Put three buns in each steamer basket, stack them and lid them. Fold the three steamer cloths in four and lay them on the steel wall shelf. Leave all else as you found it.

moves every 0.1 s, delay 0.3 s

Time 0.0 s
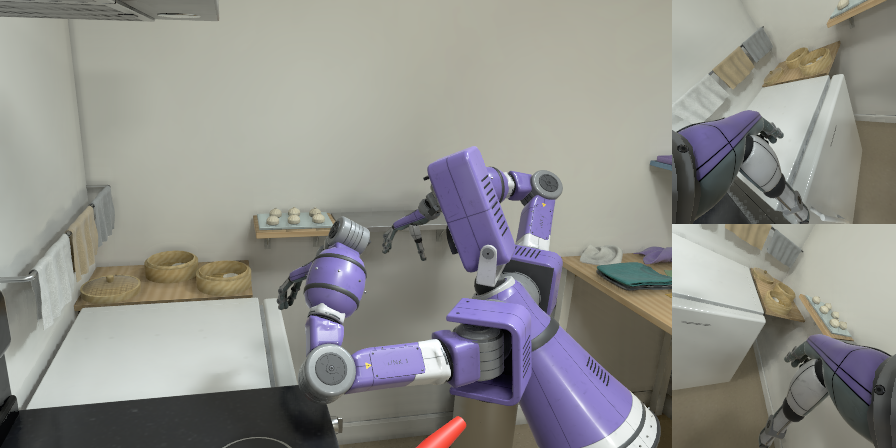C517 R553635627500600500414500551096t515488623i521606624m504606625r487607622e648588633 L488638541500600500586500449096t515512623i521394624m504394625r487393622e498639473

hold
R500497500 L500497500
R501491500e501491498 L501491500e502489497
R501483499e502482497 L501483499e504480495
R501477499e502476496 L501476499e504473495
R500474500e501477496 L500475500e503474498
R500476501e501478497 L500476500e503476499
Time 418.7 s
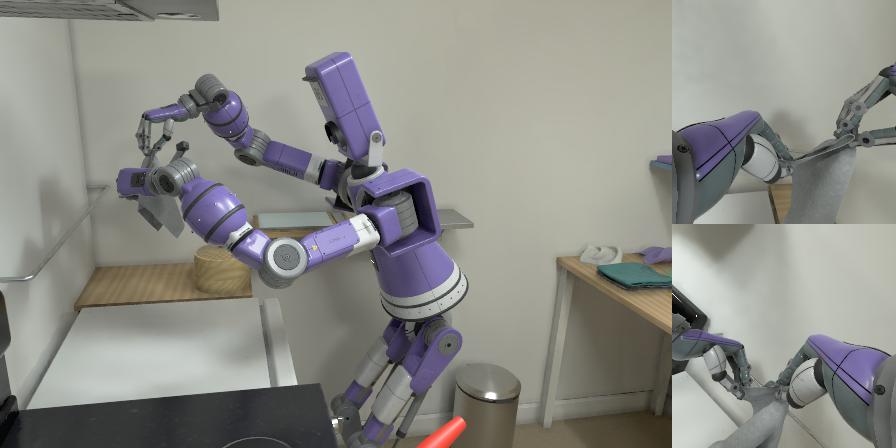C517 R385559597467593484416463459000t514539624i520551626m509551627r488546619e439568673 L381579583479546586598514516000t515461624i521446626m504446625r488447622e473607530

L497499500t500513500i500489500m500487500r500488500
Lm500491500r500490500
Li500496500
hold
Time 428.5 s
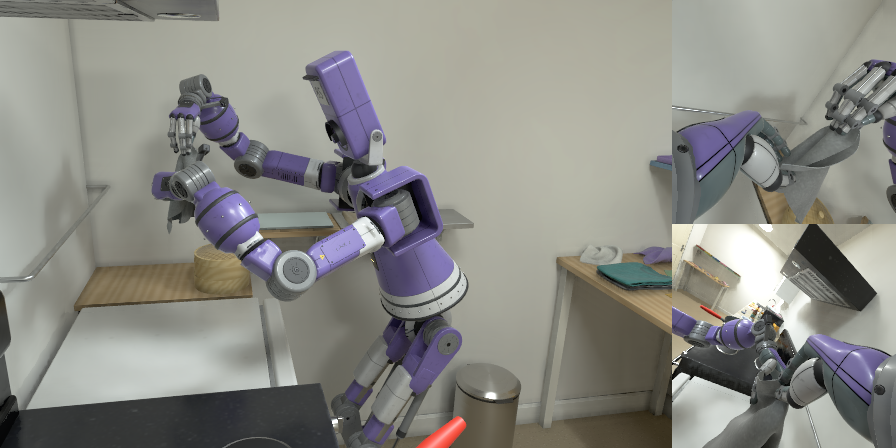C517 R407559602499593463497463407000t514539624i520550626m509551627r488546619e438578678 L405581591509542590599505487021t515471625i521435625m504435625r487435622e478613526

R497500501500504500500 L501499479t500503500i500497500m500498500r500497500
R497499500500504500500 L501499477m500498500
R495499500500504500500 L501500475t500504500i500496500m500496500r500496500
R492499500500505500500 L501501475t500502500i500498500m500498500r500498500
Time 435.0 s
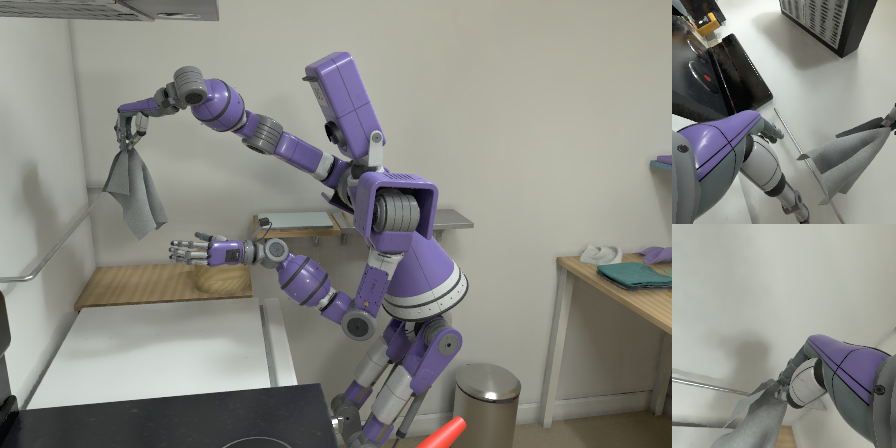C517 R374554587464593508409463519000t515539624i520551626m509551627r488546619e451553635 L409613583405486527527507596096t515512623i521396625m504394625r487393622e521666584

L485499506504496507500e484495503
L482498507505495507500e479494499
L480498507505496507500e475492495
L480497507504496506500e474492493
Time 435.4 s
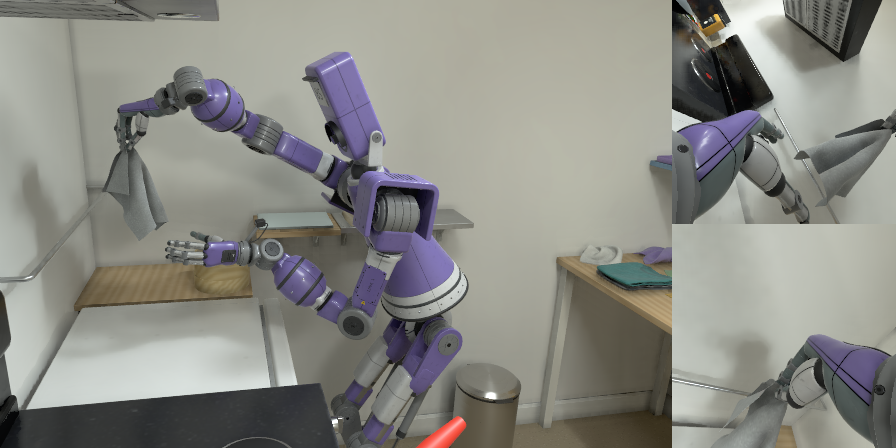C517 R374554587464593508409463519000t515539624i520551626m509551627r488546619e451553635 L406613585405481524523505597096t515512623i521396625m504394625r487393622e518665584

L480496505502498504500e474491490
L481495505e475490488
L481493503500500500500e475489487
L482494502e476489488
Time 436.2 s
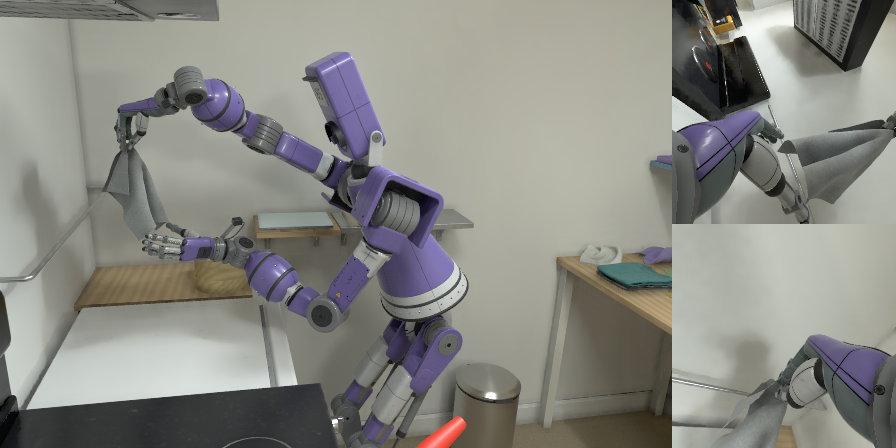C517 R374554587464593508409463519000t515539624i520551626m509551627r488546619e451553635 L390609588406469515516501599096t515512623i521396625m504394625r487393622e498657577

hold
L499500500
hold
hold
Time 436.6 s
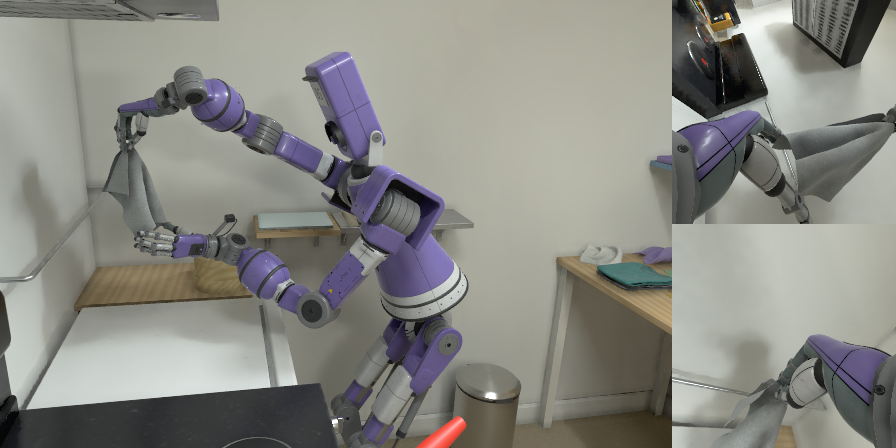C517 R375554587464593508409463519000t515539624i520551626m509551627r488546619e451553635 L385608589406469516516501599096t515512623i521396625m504394625r487393622e493654574

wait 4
Lt500496501i500502501m500504500r500504500
Lt500492502i500503501m500502500r500507500
Lt500485504i500507502m500504501r500507500
Lt500483503i499509502m500504500r500505500
Lt500483502i499510502m500505500
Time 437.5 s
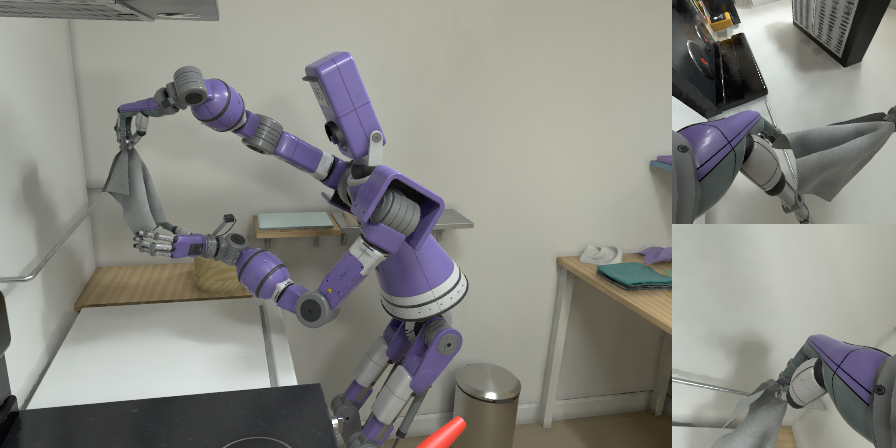C517 R374554587464593508409463519000t515539624i520551626m509551627r488546619e451553635 L385608589406469516516501599096t515511623i521397625m504396625r487396622e492654574

Lt500487501i500508501m500505500
Lt500491500i500506500m500504500r500502500
Lt500494499i500504499m500504500r500503500
Lt500496499i500503500m500503500
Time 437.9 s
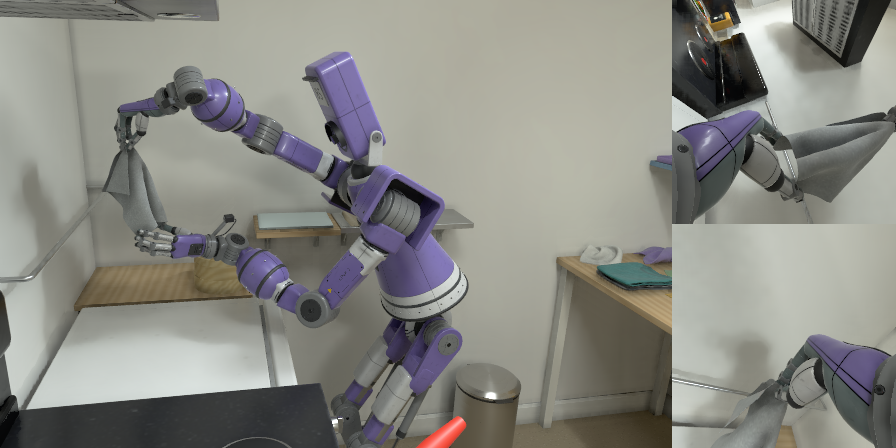C517 R374554587464593508409463519000t515539624i520551626m509551627r488546619e451553635 L385608589406469516516501599071t516490627i520408628m504401625r487402622e492654574

Lt500497499i500503500m500503500r500503500
Lt500496498i500504499m500505500r500505500
Lt500496498i500504499r500505500
Lt501486495i500514497m500515499r500507500
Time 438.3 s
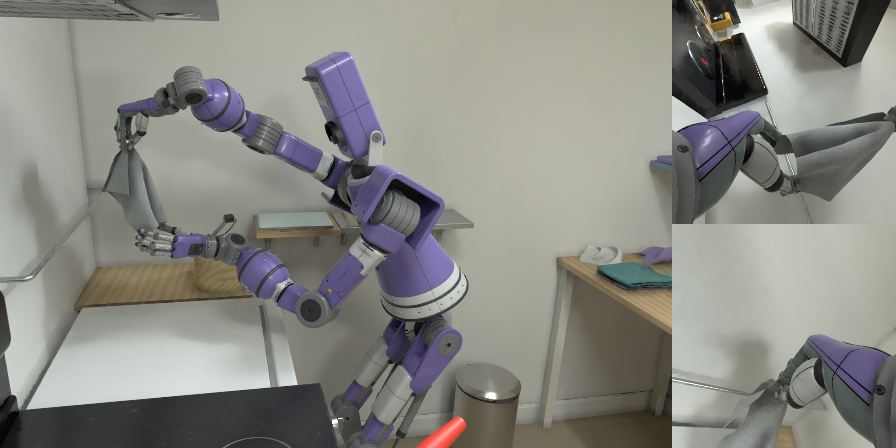C517 R374554587464593508409463519000t515539624i520551626m509551627r488546619e451553635 L385608589406469516516501599058t516482626i521413627m504406626r487405622e492654574

Lt501489497r500511500
Lt501487496i500513497m500514498r500515500
Lt500494499i500507499m500509499r500516500
Lt500493498i500507499m500508499r500512500
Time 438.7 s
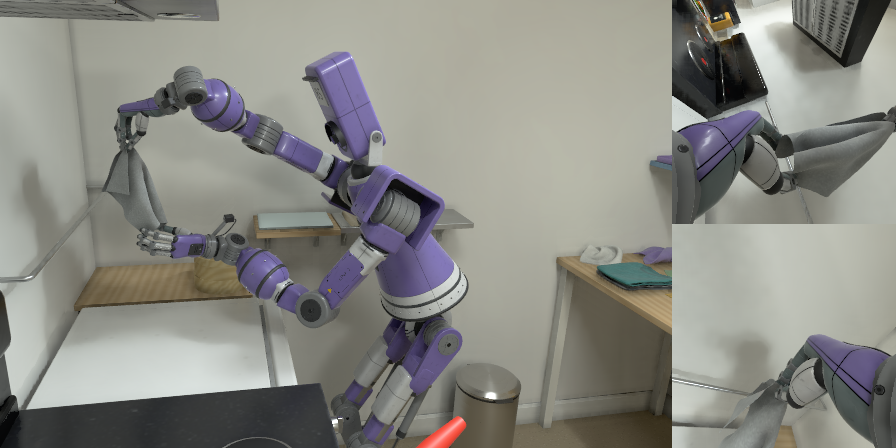C517 R374554587464593508409463519000t515539624i520551626m509551627r488546619e451553635 L385608589406469516516501599037t516473623i520424625m504417625r488412622e492654574

Lt500497500i500505500m500506500r500508500
Lt499500500i500503500r500505500
Lt499504502i500500501m500502501r500504500
Lt499505502r500504500
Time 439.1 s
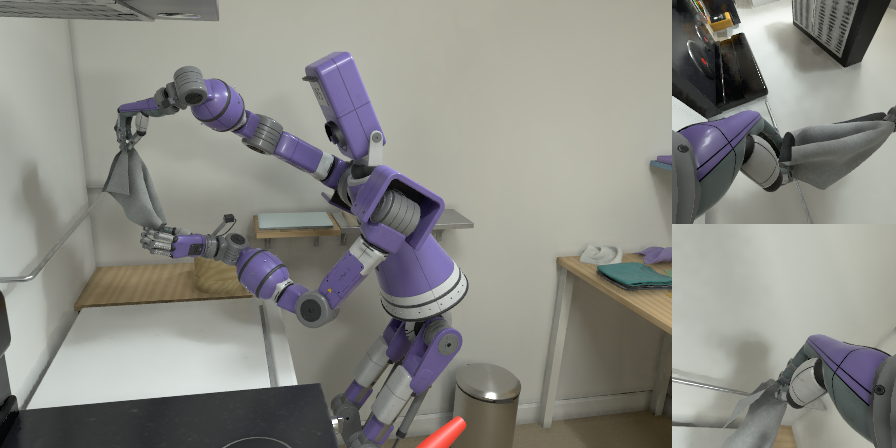C517 R374554587464593508409463519000t515539624i520551626m509551627r488546619e451553635 L385608589406469516516501599015t517463621i520435623m504429624r488430622e492654574

Lt499505502i500498501
Lr500503500
Lt500503501
Lt500503501
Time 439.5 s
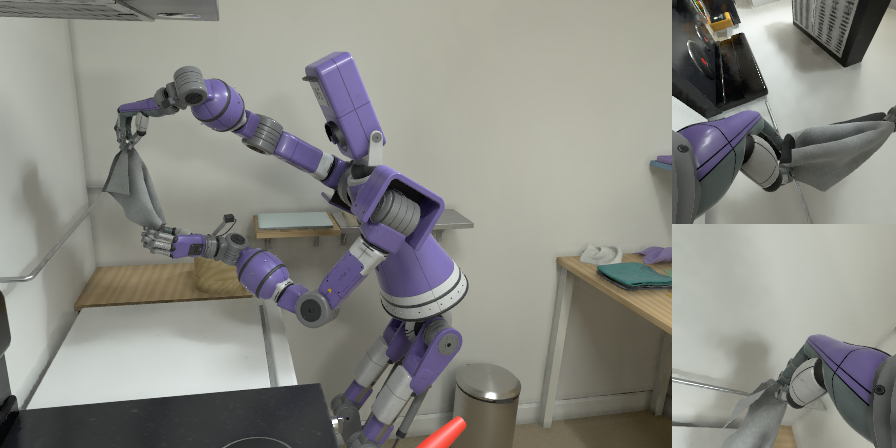C517 R374554587464593508409463519000t515539624i520551626m509551627r488546619e451553635 L385608589406469516516501599017t516466622i520436624m504432625r488435622e492654574

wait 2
Lt500501500
hold
L500499500t500501500i500499500
Lr500498500e497499495
Lt500498501i501502501m500504501r500499500
L500499500e496497492
Lt500498500m500504500e496497493
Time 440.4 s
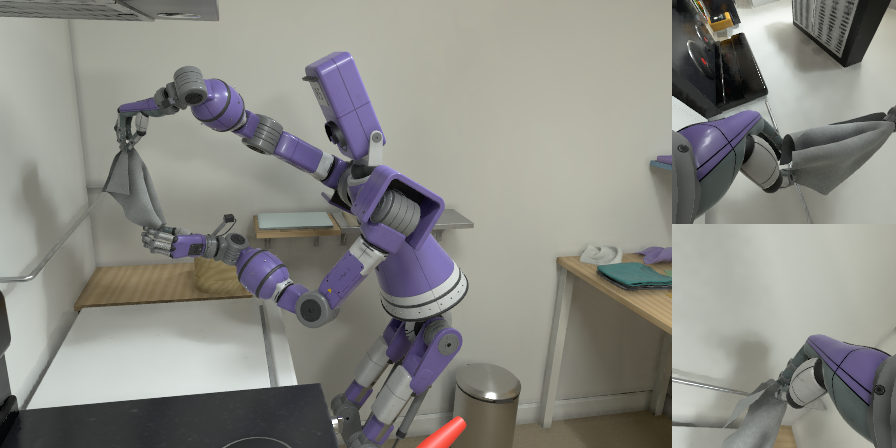C517 R374554587464593508409463519000t515539624i520551626m509551627r488546619e451553635 L385608589406469516516501599023t515471624i520435625m504432625r488438622e492654574

Lt501491498i500505499r500505500
L500500500t501483495i499509497m500504498e497498495
Lt502477492i499513496m500506498e497497494
Lr500502499
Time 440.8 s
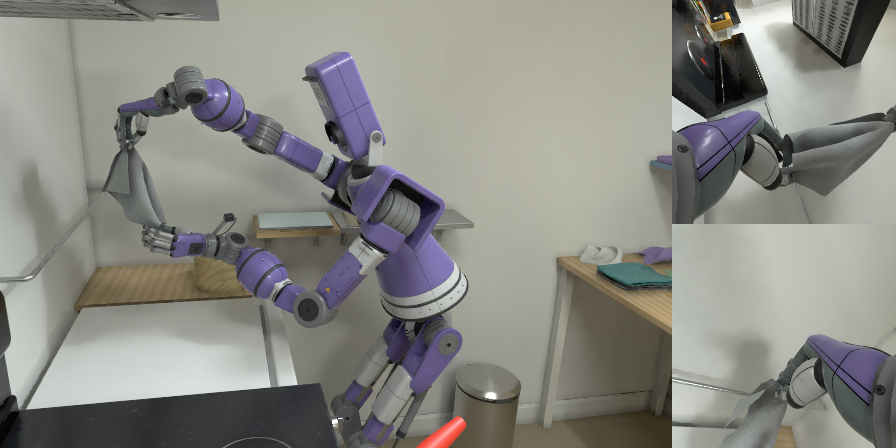C517 R375553587464593508409463519000t515539624i520551626m509551627r488546619e451553635 L385607589406469516516501599018t515470625i521437626m504436625r488436622e491653571

Lm500504499r500502500
Li499509497r500502500
Lt502489495m500503499r500502500
Li499510496m500503499r500502500e497498495
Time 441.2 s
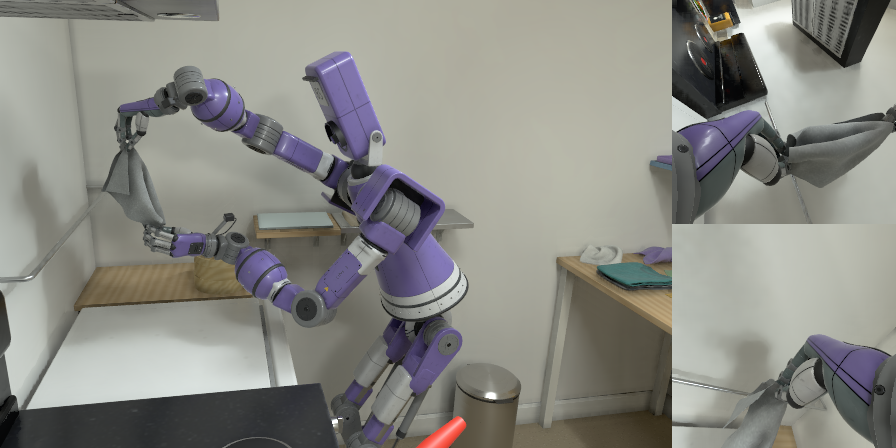C517 R375554587464593508409463519000t515539624i520551626m509551627r488546619e451553635 L385607589406469516516501599000t515455621i521443624m504441623r488441622e490652569

Lt502488495
R500500500 Lm500503499
Li500511496r500501500
Lm500504499
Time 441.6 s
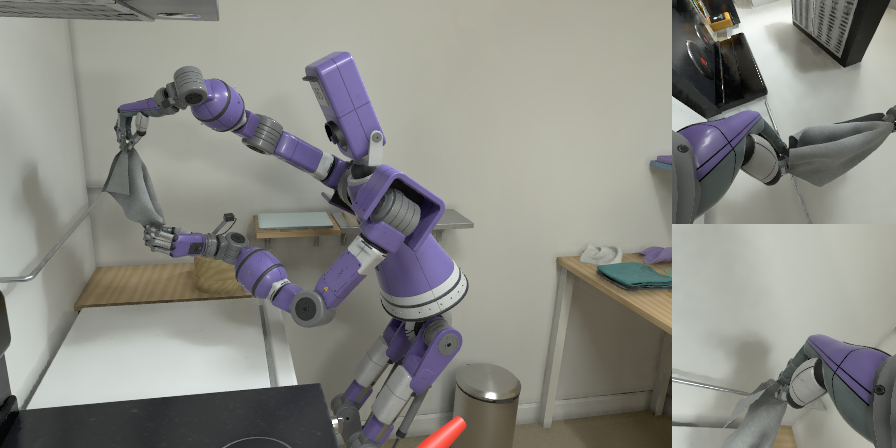C517 R374554587464593508409463519000t515539624i520551626m509551627r488546619e451553635 L385607589406469516516501599000t515455621i520443624m504442623r488444622e490652569

hold
hold
Lr500501500
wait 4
R499500501499500500500 L501499499499500499500e499499494
R498501503 L502498497498501498500e498498488
R496502505498499500500 L502496494496502497500e498498482
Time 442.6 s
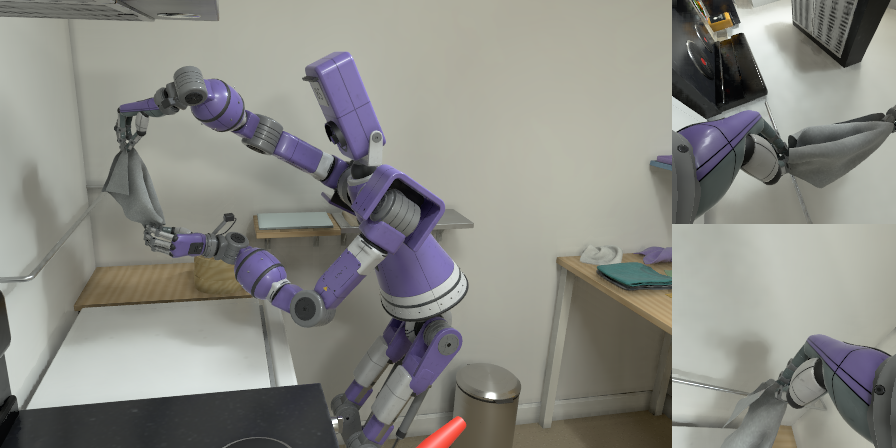C517 R374554587464593508409463519000t515539624i520551626m509551627r488546619e451553635 L385607589406469516516501599000t515455621i521443625m504443624r488446622e489652568

R495502505498498501500e495500513 L502496492495502496500e499498480
R493502508497498501500 L504495491493503495500e501498479
R493502509497498500500 L505494489492503494500
R493504510497497500500 L505494488491504494500
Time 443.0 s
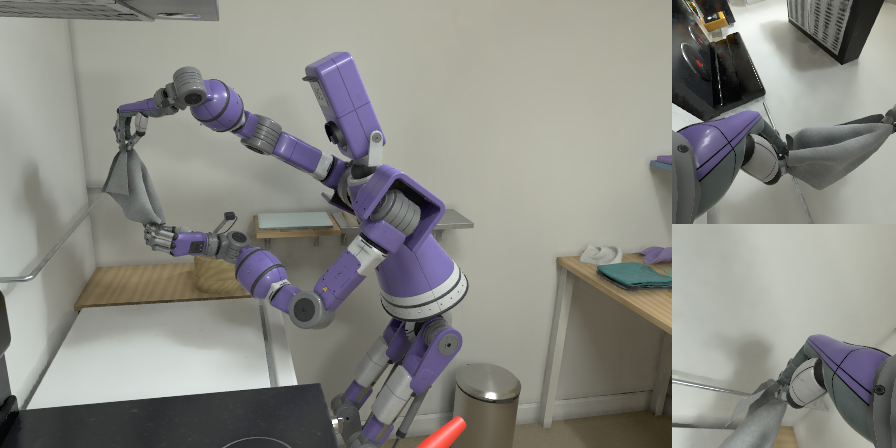C517 R373554588464593506409463519000t515539624i520551626m509551627r488546619e450553637 L386606587406473518518504598000t515455621i521443625m504443624r488446622e489651564

R492504510497497500500 L504494487491504494500
R493505509496498500500 L503492488492504494500t502488495
R494505509496498500500 L503491489492503493500
R495505509497497501500 L504491489491503493500
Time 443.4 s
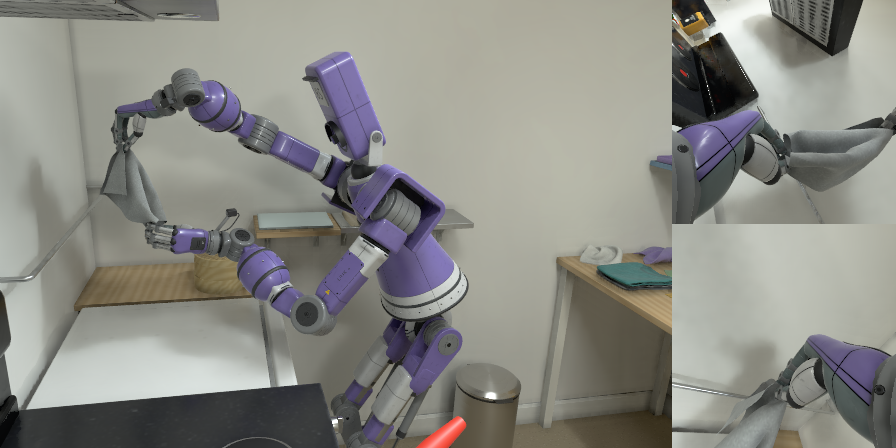C517 R370555591463593501409463517000t515539624i520551626m509551627r488546619e447554643 L388605583405484526523513596000t515455621i521443625m504443624r488446622e490650555

R496506508497497501500 L505491489491504494500i500512496e501494481
R496507508497498500500 L505491488492504494500t502488495m500504499e501493480
R496507507496498500500 L504491488492503494500t502487495e499489479
R497506507496498500500 L504489488492503493500r500501500
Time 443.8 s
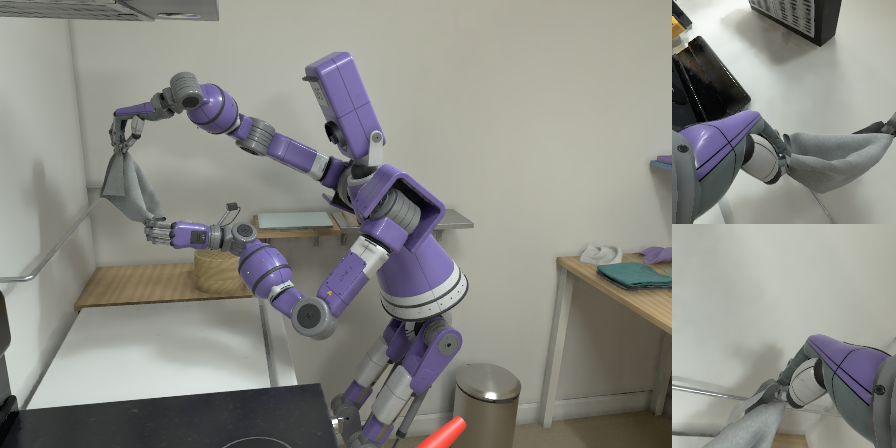C517 R368557595462592495408463516000t515539624i520551626m509551627r488546619e444556650 L390602579405497531530522593000t515454621i521442625m504443624r488446622e491648547

R498507507497497501500 L505490488492504493500i498512495m501504498
R499507507497497501500 L505489488491504493500t502486494
R499507507497498500500 L504489488491504494500r500501500
R500508505496498500500 L503488489492503494500i499513495
